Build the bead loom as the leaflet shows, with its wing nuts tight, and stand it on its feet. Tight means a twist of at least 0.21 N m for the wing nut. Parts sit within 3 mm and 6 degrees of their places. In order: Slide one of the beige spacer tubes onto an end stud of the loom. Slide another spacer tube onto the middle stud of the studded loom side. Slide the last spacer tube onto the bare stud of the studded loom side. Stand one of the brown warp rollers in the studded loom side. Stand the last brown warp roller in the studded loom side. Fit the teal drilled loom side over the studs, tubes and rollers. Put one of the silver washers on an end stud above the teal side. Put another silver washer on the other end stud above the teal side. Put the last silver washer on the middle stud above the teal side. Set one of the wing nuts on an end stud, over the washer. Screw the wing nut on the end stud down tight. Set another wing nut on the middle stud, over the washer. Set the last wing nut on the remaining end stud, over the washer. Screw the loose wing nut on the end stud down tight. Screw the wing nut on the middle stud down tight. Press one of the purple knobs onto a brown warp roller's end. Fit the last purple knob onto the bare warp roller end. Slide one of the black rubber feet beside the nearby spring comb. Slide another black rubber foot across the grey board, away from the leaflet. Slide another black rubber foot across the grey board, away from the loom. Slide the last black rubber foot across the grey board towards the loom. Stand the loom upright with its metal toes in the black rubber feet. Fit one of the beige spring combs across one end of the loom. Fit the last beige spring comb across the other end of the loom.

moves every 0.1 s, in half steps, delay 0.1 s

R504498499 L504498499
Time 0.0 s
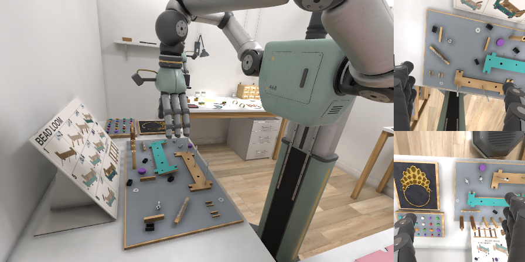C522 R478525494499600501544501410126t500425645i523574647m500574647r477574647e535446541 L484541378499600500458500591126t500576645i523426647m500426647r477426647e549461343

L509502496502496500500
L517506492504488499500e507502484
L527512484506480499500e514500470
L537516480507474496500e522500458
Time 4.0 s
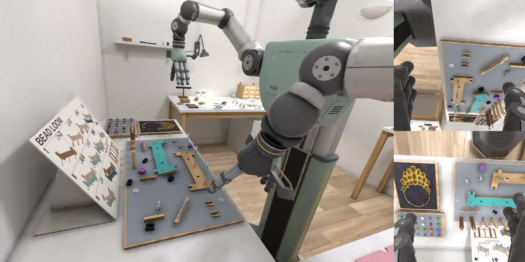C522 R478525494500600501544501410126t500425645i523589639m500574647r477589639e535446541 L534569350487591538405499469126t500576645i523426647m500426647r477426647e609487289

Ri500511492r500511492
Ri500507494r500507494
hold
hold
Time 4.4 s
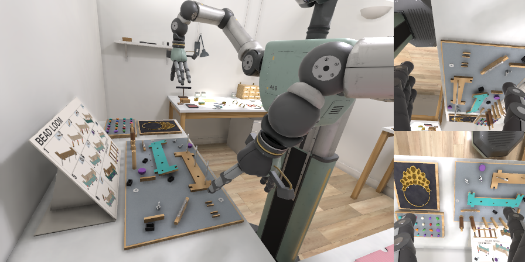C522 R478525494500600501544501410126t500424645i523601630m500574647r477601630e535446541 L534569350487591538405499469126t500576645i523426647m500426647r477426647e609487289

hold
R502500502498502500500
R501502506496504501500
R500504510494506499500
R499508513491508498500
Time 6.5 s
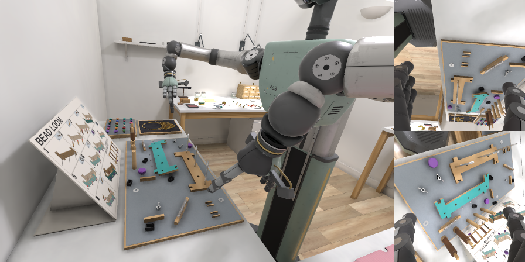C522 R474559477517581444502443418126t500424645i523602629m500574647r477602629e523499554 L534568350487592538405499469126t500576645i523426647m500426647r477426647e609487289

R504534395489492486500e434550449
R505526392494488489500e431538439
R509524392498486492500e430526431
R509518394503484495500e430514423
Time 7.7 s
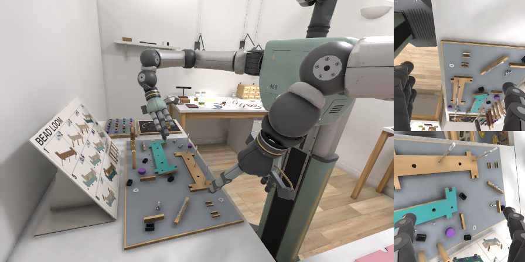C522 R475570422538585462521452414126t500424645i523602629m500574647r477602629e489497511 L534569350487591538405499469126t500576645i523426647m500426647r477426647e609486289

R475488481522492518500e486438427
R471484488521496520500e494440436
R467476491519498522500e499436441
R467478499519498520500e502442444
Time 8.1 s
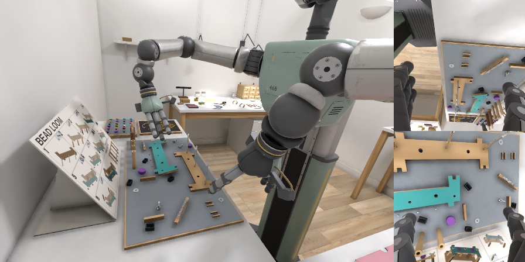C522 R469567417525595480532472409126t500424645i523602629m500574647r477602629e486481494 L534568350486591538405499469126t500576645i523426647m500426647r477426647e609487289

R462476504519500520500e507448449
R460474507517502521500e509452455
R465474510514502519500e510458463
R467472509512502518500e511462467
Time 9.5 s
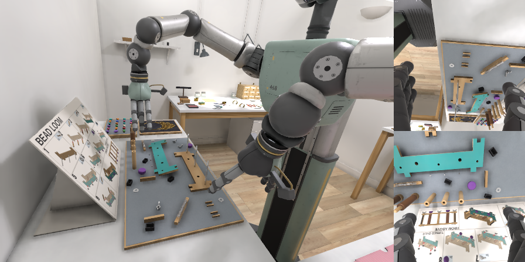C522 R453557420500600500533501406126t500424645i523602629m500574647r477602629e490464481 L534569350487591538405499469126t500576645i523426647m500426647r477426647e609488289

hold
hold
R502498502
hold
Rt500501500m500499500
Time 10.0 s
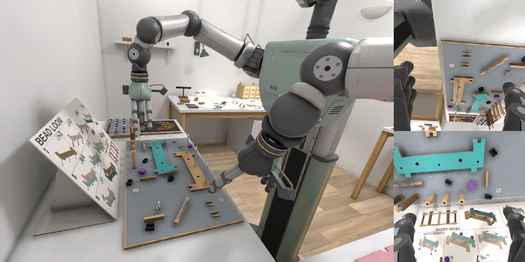C522 R453557420500600500533500406126t500424645i523602629m500574647r477602629e490463482 L534569350487591538405499469126t500576645i523426647m500426647r477426647e609488289

R500502502t500504500m500496500
R500508500t500508500m500492500
R498518498t500510500m500490500
R496524499t500511500m500490500
R494526499t500509500m500490500
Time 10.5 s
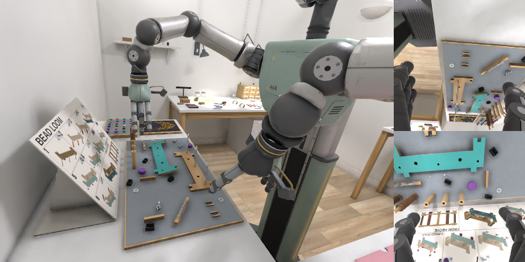C522 R452560420500600500533501406113t500433645i523602629m500564647r477602629e489466480 L534569350487591538405499469126t500576645i523426647m500426647r477426647e609488289

R494524499t500507499m500490499
R495524497t500506499m500489499
R495526497t500506500m500489500
R496526499500500502500t500507500m500489500
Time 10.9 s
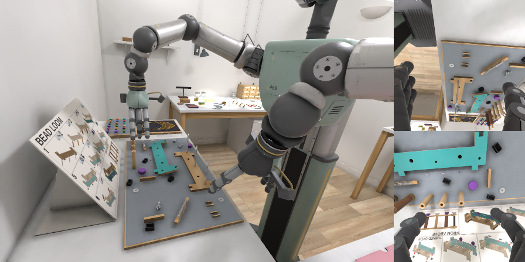C522 R451565419500600500533500406091t500442645i523602629m500551646r477602629e488469478 L534569350487591538405499469126t500576645i523426647m500426647r477426647e609488289

R496526499t500508500m500489500
R495526497t500509500m500488500
R495526497t500509500m500488500
R496526499t500509500m500488500
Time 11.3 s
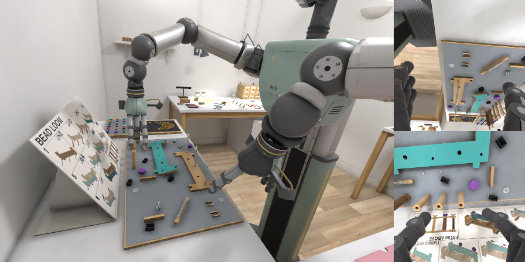C522 R449571418499600501533501406070t500450645i523602629m500538646r477602629e487473476 L534569350487591538405499469126t500576645i523426647m500426647r477426647e609488289

R493524497t500509500m500488500
R493524497t500508500m500489500
R493524497t500509500m500495500
R495520497t500510500m500496500
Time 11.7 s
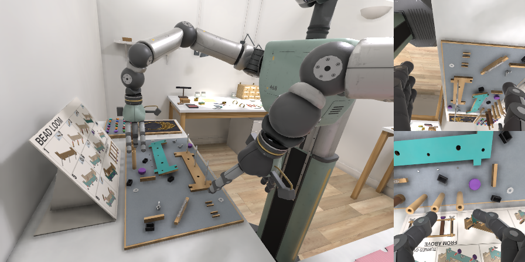C522 R447577417499600501533501406048t500459645i523602629m500525647r477602629e486476474 L534569350487591538405499469126t500576645i523426647m500426647r477426647e609488289

R498516498t500511499
R498508500t500512499
Rt500503499m500495499
Rt500510497i500498502m500482494r500498502
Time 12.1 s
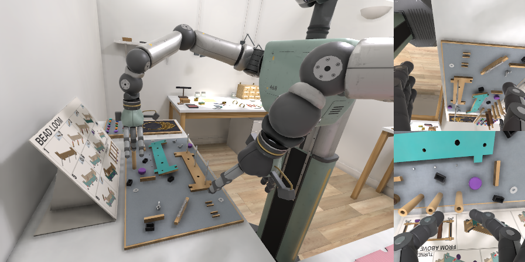C522 R446580417499600501533501406034t500471645i523602629m500522646r477602629e486478473 L534569350487591538405499469126t500576645i523426647m500426647r477426647e609488289

Rt500501500i500501500m500501500r500501500
Rt500503501
R502502502t500502501
R502506502m500504501
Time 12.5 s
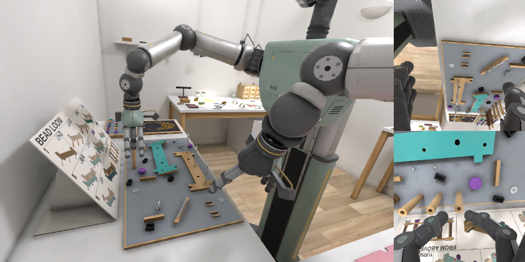C522 R446580417499600501533501406028t500474644i523603629m500520646r477603629e486478473 L534569350487591538405499469126t500576645i523426647m500426647r477426647e610488289

R502510500
R502514500e496522493
R502518502
R500520502
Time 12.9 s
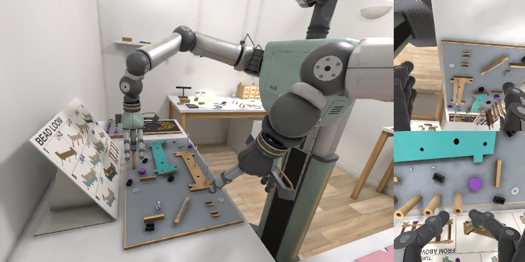C522 R447583416499600501533501406028t500476645i523603629m500522646r477603629e485480473 L534569350487591538405499469126t500576645i523426647m500426647r477426647e609488289

R500520502
R502518502
R504514501
R505510503
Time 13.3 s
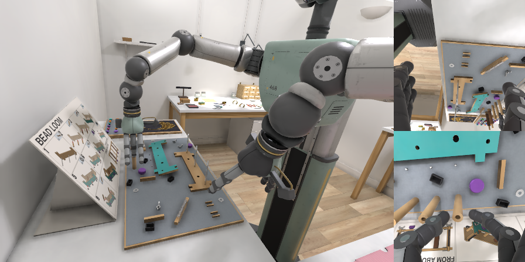C522 R447588416499600501533501406028t500476645i523603629m500522646r477603629e485484472 L534569350487591538405499469126t500576645i523426647m500426647r477426647e609488289

R503504503
hold
hold
R501498504
R499498506
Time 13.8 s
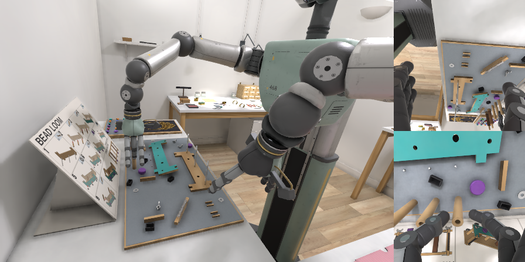C522 R447589416499600501533501406028t500476645i523603629m500522646r477603629e485484472 L534569350487591538405499469126t500576645i523426647m500426647r477426647e610488289

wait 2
R502498502
hold
Rm500499500
Rt500504500m500496500
hold
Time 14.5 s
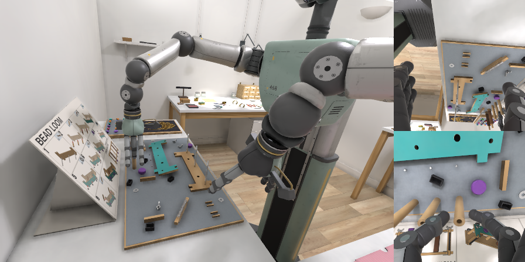C522 R447589417499600501533501406028t500476645i523603629m500522646r477603629e485484473 L534569350487591538405499469126t500576645i523426647m500426647r477426647e610488289

Rt500504500m500496500
Rt500504500m500496500
Rt500504500m500496500
Rt500504500m500496500
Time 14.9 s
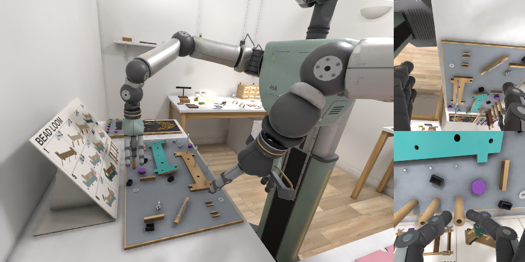C522 R447589417499600501533501406019t500480644i523603629m500517646r477603629e485484473 L534569350487591538405499469126t500576645i523426647m500426647r477426647e609488289

Rt500504500m500496500
Rt500504500m500496500
Rt500501500i500499501m500497499r500499501
Rt500504498i500497503m500492496r500497503
Rt500506497i500493506m500489495r500493506
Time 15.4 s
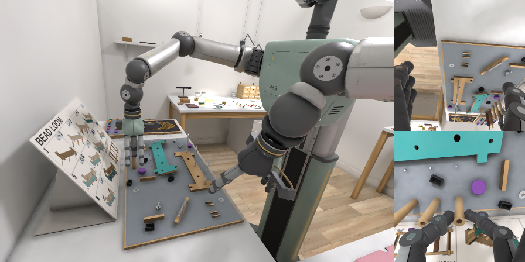C522 R447589417499600501533501406013t500484645i523603629m500514647r477603629e485484473 L534569350487591538405499469126t500576645i523426647m500426647r477426647e609488289

Ri500493506r500493506
Rt500507497i500493506m500490496r500493506
Rt500507498i500494505r500494505
Ri500494505r500494505
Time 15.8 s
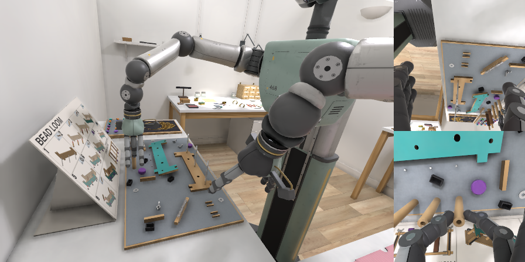C522 R447589417499600501533501406011t500484644i523595636m500513646r477595636e485484473 L534569350487591538405499469126t500576645i523426647m500426647r477426647e609488289

hold
hold
R502490502i500498501r500498501
R502480502i500497502r500497502
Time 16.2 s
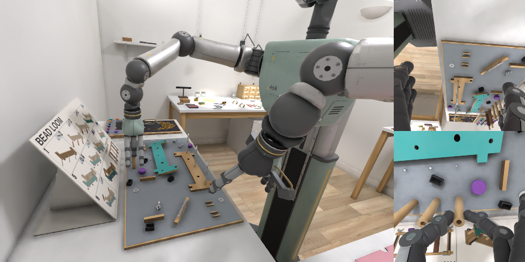C522 R447589417499600501533501406011t500484644i523589640m500513646r477589640e485484473 L534569350487591538405499469126t500576645i523426647m500426647r477426647e609488289

R502470502
R504464501i500496502r500496502
R508456500i500499501r500499501
R516448497
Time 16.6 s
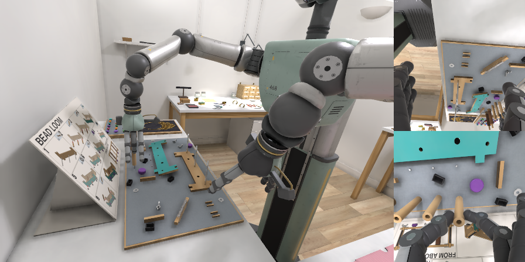C522 R447582417499600501533501406011t500484644i523585642m500513646r477585642e485480474 L534569350487591538405499469126t500576645i523426647m500426647r477426647e610488289

R529440492i500499500r500499501
R543434489i500502499r500502499
R548436485
R550442485e512464497
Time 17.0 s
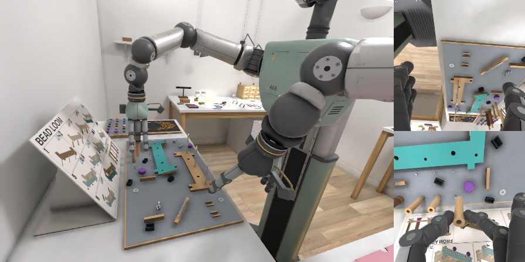C522 R454569415499600501533501406011t500484644i523585643m500513646r477587642e487473477 L534569350487591538405499469126t500576645i523426647m500426647r477426647e610488289

R558454483e511462495
R568466483e513462493
R576480483e511472494
R581490484e507488494
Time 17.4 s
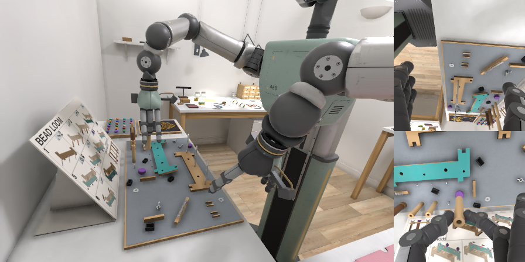C522 R465561411499600501533501406011t500484644i523587641m500513646r477587641e489466477 L534568350487591538405499469126t500576645i523426647m500426647r477426647e609487289

R582494482e502494491
R584494480e503496485
R585494477e503496477
R583492476e504496472
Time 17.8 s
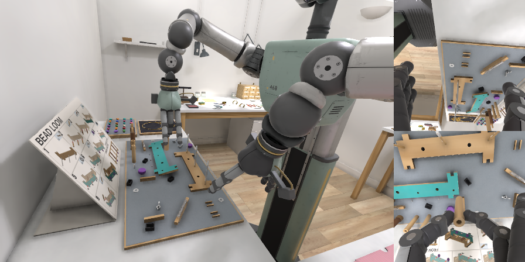C522 R482559406499600501533501406011t500484644i523588641m500513646r477587641e490463476 L534569350487591538405499469126t500576645i523426647m500426647r477426647e609488289

R581492476e508488470
R581496478e515476464
R580496481e515478464
R576496483e511490467
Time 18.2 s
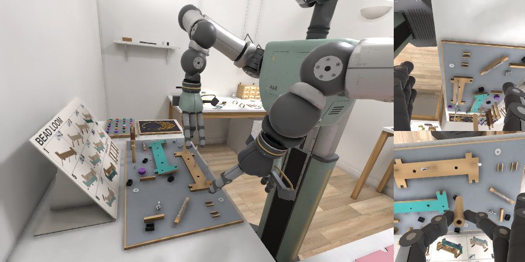C522 R502558400499600501533501406011t500484644i523588641m500513646r477587641e493459467 L534569350487591538405499469126t500576645i523426647m500426647r477426647e609488289

R563498486e508498470
R549502489e505502474
R533506493e502504479
R523508495500500498500
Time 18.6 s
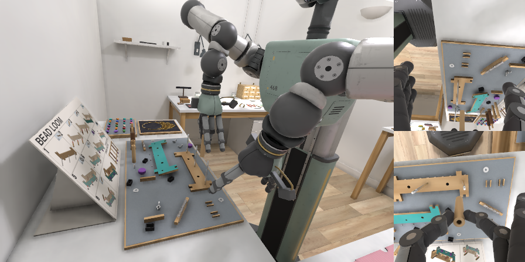C522 R515558397499600501533501406011t500484644i523588641m500513646r477587641e495458462 L534569350487591538405499469126t500576645i523426647m500426647r477426647e609488289

R516506497
R510504500
hold
hold
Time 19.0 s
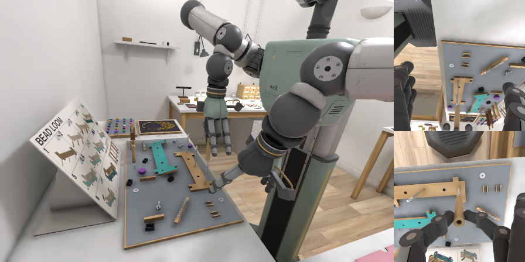C522 R518560396500600501533501406011t500484644i523588641m500513646r477587641e495459460 L534569350487591538405499469126t500576645i523426647m500426647r477426647e609488289

R501500504
hold
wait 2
R504498501498500502500
R507498503
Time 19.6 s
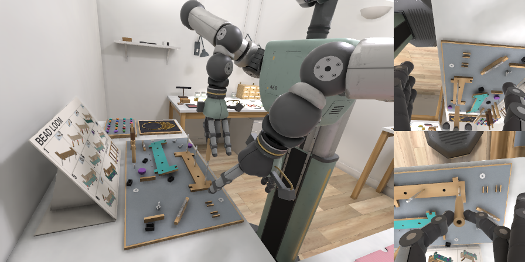C522 R518560396499600500533501406011t500484644i523588641m500513646r477587641e495459460 L534569350487591538405499469126t500576645i523426647m500426647r477426647e609488289

hold
hold
R500502502
R500504502
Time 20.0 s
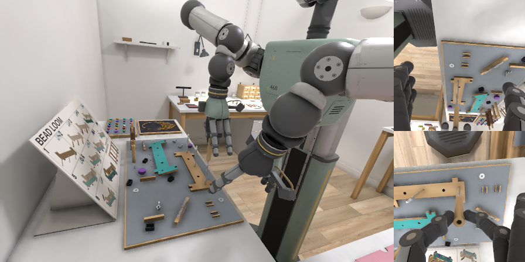C522 R518560396499600500533501406011t500484644i523588641m500513646r477587641e495459460 L534569350487591538405499469126t500576645i523426647m500426647r477426647e609488289

R500506502
R501506504
R503506503
R503506503
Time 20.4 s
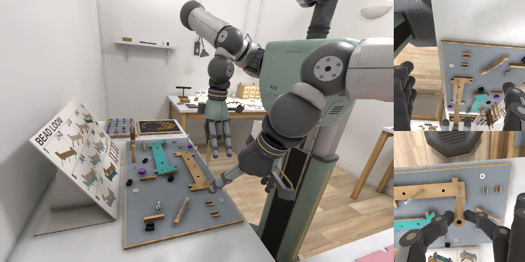C522 R518562396499600500533501406011t500484644i523588641m500513646r477587641e494460459 L534569350487591538405499469126t500576645i523426647m500426647r477426647e609488289

R503506503
R502506502t500507497m500491497
R502506502
R501508504
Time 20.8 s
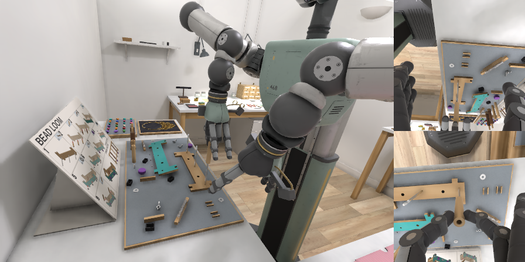C522 R518563396499600500533501406011t500485644i523588641m500513646r477587641e494461459 L534569350487591538405499469126t500576645i523426647m500426647r477426647e609488289

R501512504
R501512504
hold
hold
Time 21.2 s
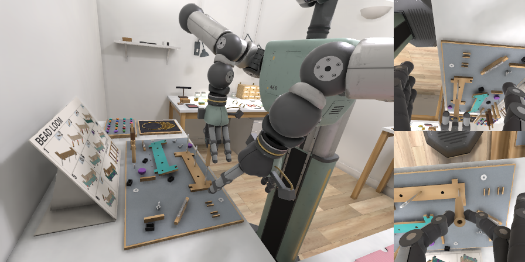C522 R518566396499600500533501406011t500485644i523588641m500513646r477587641e493463458 L534569350487591538405499469126t500576645i523426647m500426647r477426647e609488289

hold
R501504504
R500508502
R498514502
R499518504
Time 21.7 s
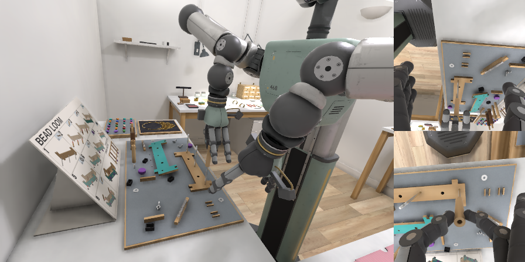C522 R518567396499600500533501406011t500485644i523588641m500513646r477587641e493463458 L534569350487591538405499469126t500576645i523426647m500426647r477426647e609488289

R501522504
R500526502
R500530502
R501532504e497518488
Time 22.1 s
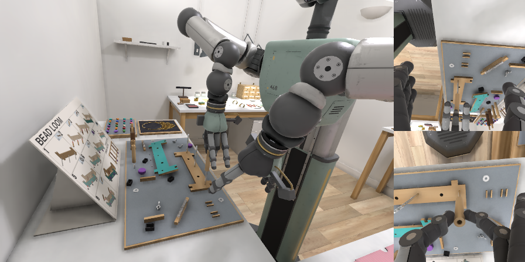C522 R518573396499600500533501406011t500485644i523588641m500513646r477587641e492468456 L534569350487591538405499469126t500576645i523426647m500426647r477426647e609488289

R503536503e497518488
R500536502
R501536504
R500532502
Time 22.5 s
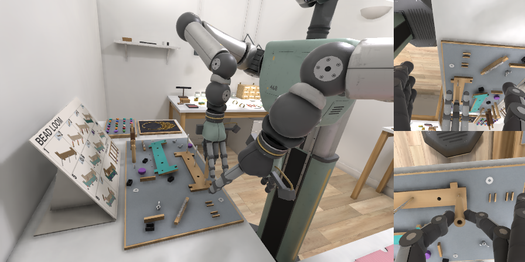C522 R518580396499600500533501406011t500485644i523588641m500513646r477587641e492471454 L534569350487591538405499469126t500576645i523426647m500426647r477426647e609488289

R500526502
R500518502
R500510502
R500506502
